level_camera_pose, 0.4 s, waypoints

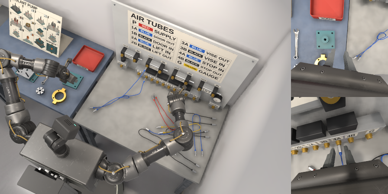R 291 1611 811, 28 78 56, 90 0 -44, 28. L -375 1491 845, 20 94 29, 82 0 -57, 28. Base. Camera 1692, 4 90 44, 100 -5 0
R573903453528578556590500456028 L406873461520594529582500443028 B500500500

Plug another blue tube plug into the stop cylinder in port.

R565898440516580558596500473028
